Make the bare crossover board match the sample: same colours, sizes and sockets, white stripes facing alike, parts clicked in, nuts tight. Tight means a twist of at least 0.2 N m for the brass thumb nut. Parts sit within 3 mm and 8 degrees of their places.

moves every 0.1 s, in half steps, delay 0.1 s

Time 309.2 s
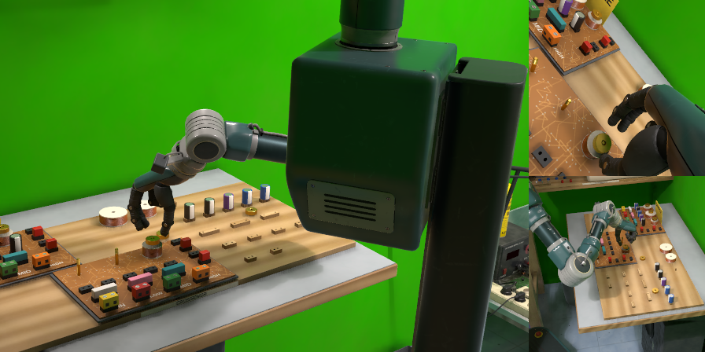C521 R453655585500600500415500553036t514521624i524572626m507572626r490541565l478539559e555620588

Rt500497501i499505501m499496498
Rt500487502i497516502m499483487
Rt500475501i494526500m499473469
Rt501471498i494525498m500476460
Ri494518496m501489468
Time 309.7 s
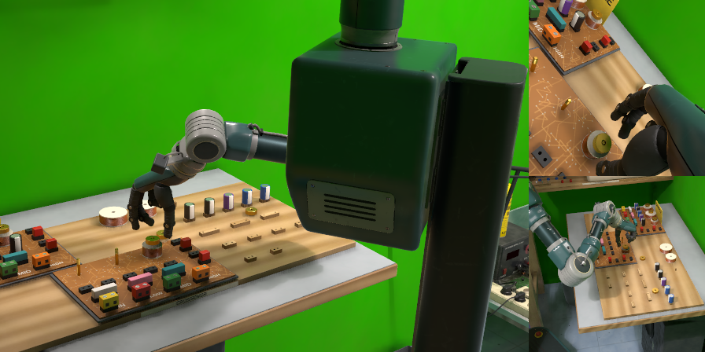C521 R453655586500600500415500553047t514509626i521587627m505555611r490541566l478540559e555620588

Rt501489497m501498480
Rm500500491
Rm500500495
Rt500506502i500493502
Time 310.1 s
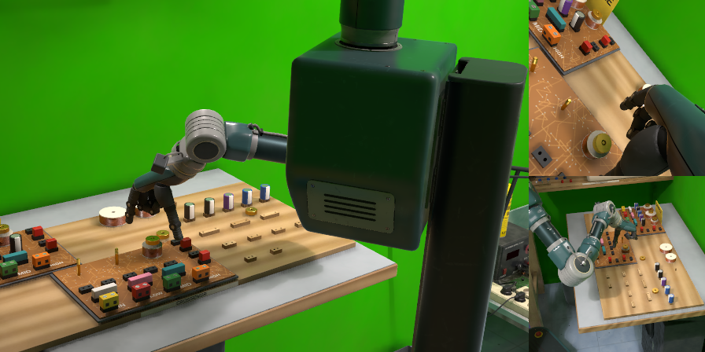C521 R453655586500600500415500553071t515488623i515605624m506543577r490541566l478540559e555620588

R501500496t500512502i500486502
R501502496t500515501i500483497
R501504498t500511499i500488494
R501506498t500508494i500490486
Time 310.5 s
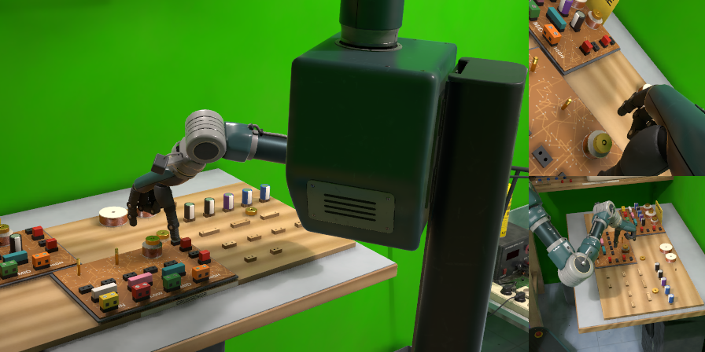C521 R453655585500600500415500553054t515499625i515591625m506543575r490541566l478540559e555620588

R501506498t500509489i501489486
R501508498t500511483i501489489
R501508498t500510487i500497495
R501510498t500508492i500498499
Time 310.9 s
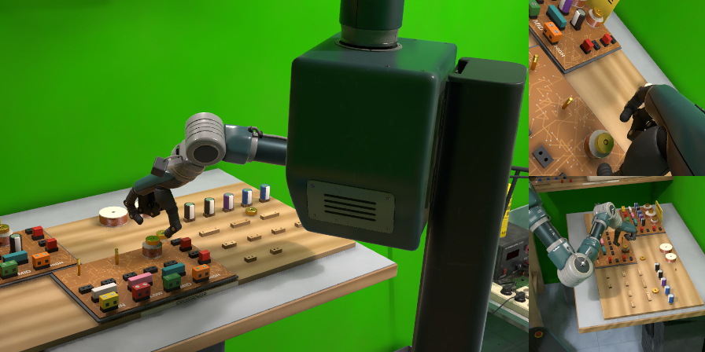C521 R453657586500600500415500553033t516512614i516576609m506543575r490541566l478540559e555621588

R503514499t500503498i500498500
R503518499t501503499i500499500
R503520499t500503499i500497499m500500499
R501522498t500501500i500499500
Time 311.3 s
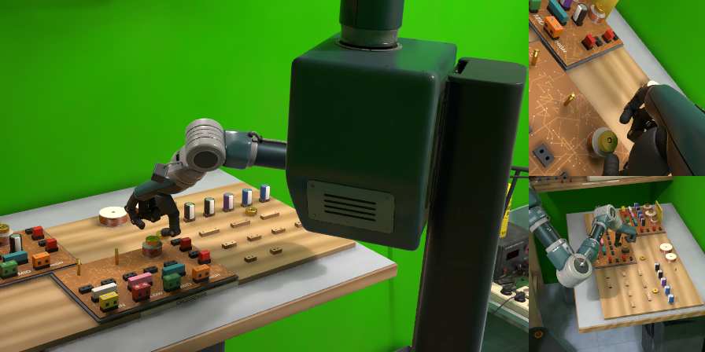C521 R453660586500600500415500553025t516519607i516574608m506543575r490541566l478540559e556622587

R501522496t500501500i500498500
R501518496t501504499i501494498m500500498r500500498l501500498
R501510496t500499500i500499500m500500501r500499500l501499500
Rt501500500i500501500m500500501r500500501
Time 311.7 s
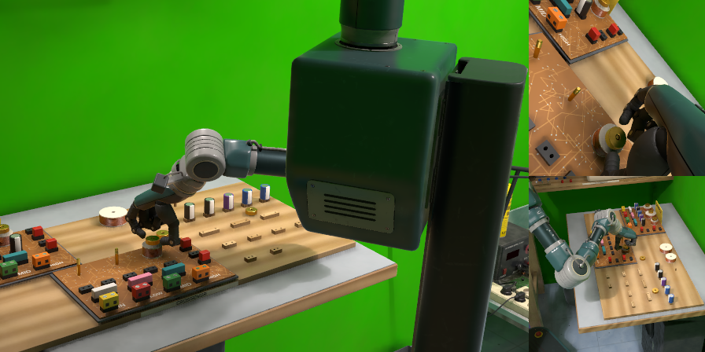C521 R454664586500600500415500553021t516521606i517571607m506543573r490541565l479540559e557623585

hold
Rl500500501
Rt500502500i500498500
Rt500505500i500496500
R501498498500502500500
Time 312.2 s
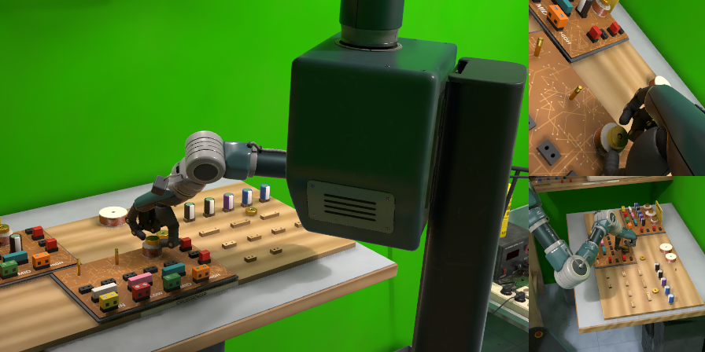C521 R453665586500600500415500553021t517522606i517572607m506543574r490541566l479539560e557623585

Ri500496500
R499498497500502500500t500502500i500496500
R499498497500504500500t500502500i500496500
Rt500502500i500496500
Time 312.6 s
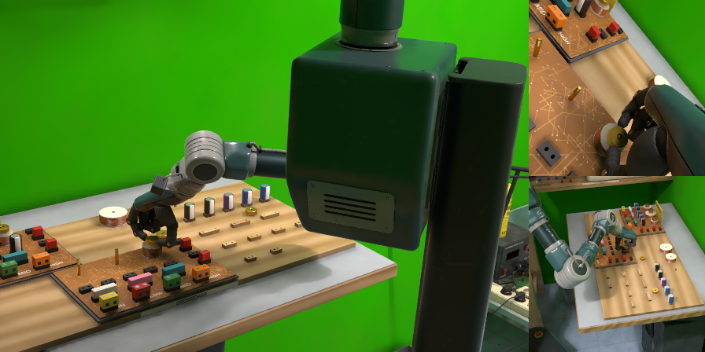C521 R453665586500600500416500554014t517526606i517567607m506543574r490541566l479539560e556623585

R501500498502506501500t500498500i501495500
R501500498502506501500t500502499i500498499r500500499
R501500496500506500500t501510496i502492496m500500497r500500497l500500498
R501498496500508500500t502517493i503487492
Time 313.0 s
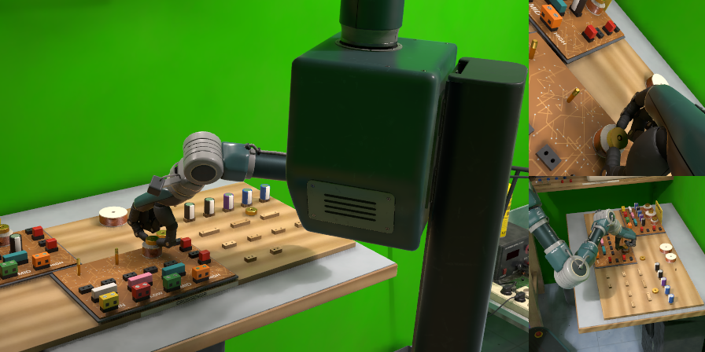C521 R453665586500600501418499557013t517526606i518564608m506543574r490541566l479539560e556624584

R501498496500518500500t502518492i503484491m500500497r500500497l501500497
R501498496500530500500t503519492i503482491m500500497r500500497l501501497
R501498496500540500500t503519492m500500497
R501498498500546500500i504482490m500500497r500500497l500500498
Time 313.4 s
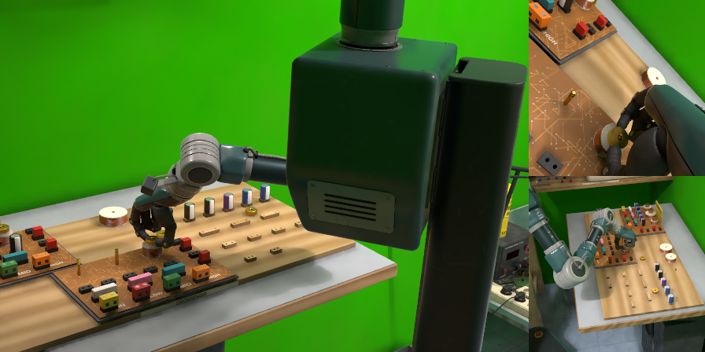C521 R453665586500600500426500567011t517528606i518564608m506543571r490541563l479539557e554627581

R503500497500550500500m500500497r500500497l500500498
R503500497500552500500
R503500497501554498500m500500497r499501497l500501498
R503500497501554498500e454522466
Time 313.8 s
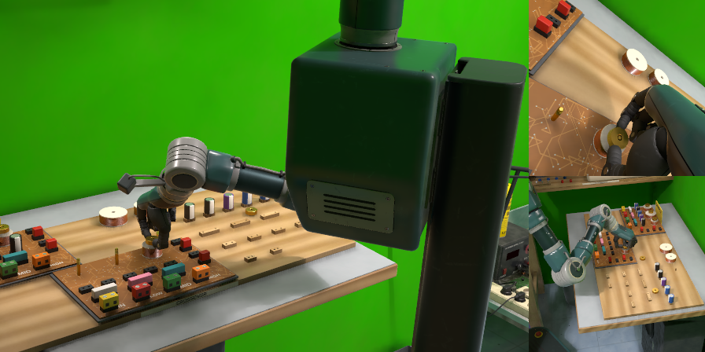C521 R453665585499600500452500588010t516528607i517564608m506544567r491540559l479540554e547634573

R503500497500552500500t504519491m500500497l500501498
R505500497500550500500
R503500497501534498500m500501498r500501499l500501499
hold
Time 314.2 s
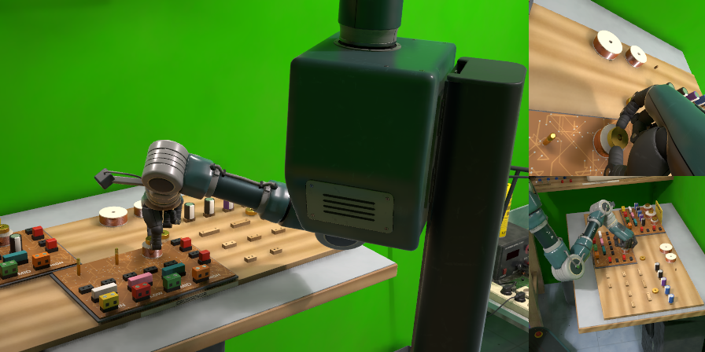C521 R454665585499600500487500599010t514529607i518564608m506544564r490541557l478541552e538638566

hold
R501498496500498500500t506515493i502485492r500501499
R501498496500494500500t502506498i500494498
R501496498500490500500t500499500i501500500r500499500
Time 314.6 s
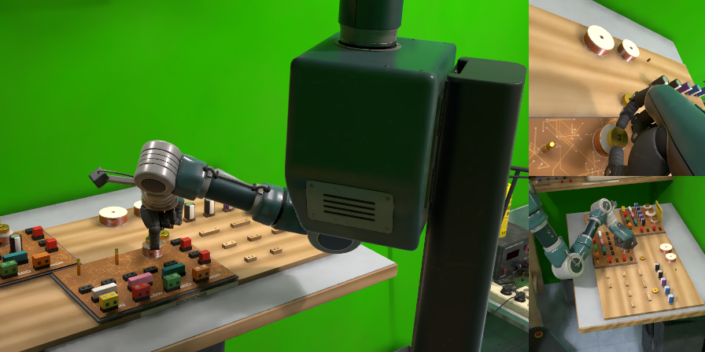C521 R454665585500600500493500600010t514529607i518564608m506544563r490542557l478541551e536639565

R503496499500490500500i501501500r500499501
R503498499499488502500t499497500i500502500
R501498498500484500500t499497500i499502499
R501498498500468500500t499495499i499506499m500499501r500500501l500499501
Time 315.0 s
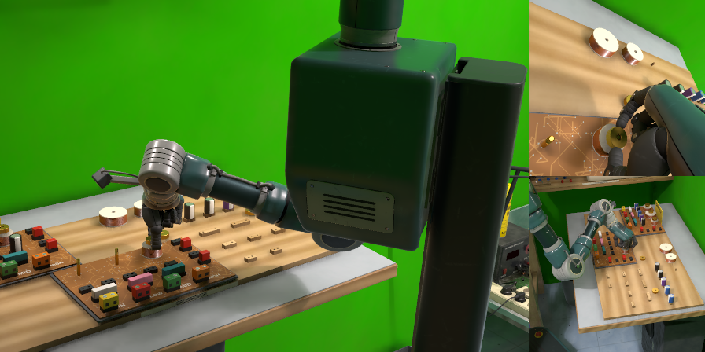C521 R454664585500600500485500599013t514527607i518566608m506544563r490541557l478541551e538638566

R501498498500450500500t501495500i499507499m500499506r500498503l501498503
R502498501500432500500t503497500i499505500r500499506l501498503e562464556
R500498500499424502500m500500506l501499505
R498498499499432502500m500500506r500500503
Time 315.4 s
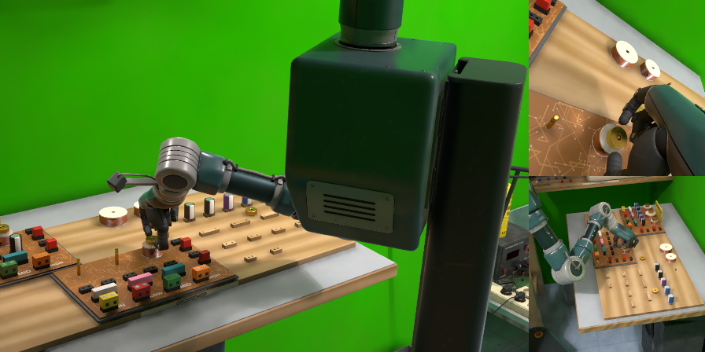C521 R454664586501600500455500589021t514521607i517572607m506543567r490540560l479540554e546634573

R499498497499450502500t501500500m500500505r500500502l500500503
R499498496499472502500r500500502l500500502
Rr500500502l500500502
R501498498500498500500m500500501r500500502
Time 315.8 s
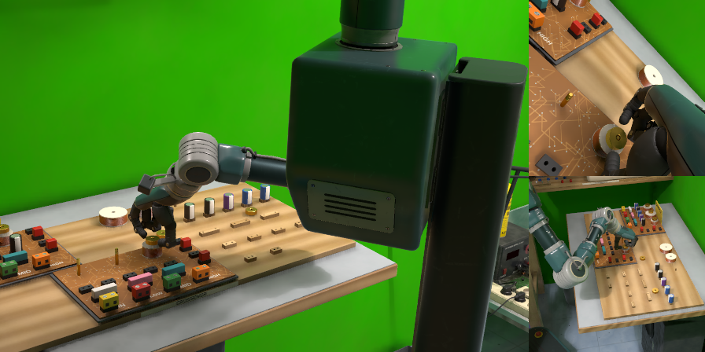C521 R453664586500600500425500567022t516521607i517573608m506543573r490540564l479539558e554627581

hold
hold
R501500496t501503500i500497500
R503502497502502501500t501505500i500495500
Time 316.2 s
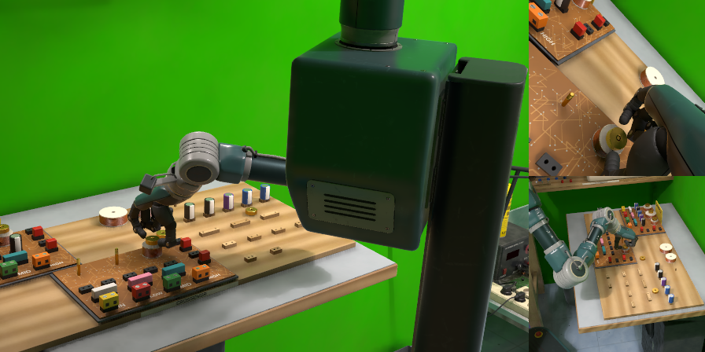C521 R453664586500600500425500566022t516521607i517573608m506543574r490540566l479539559e554627581

hold
R501500498500504500500i501495500
Ri501495500
R501498498500504500500t501501500i501495500
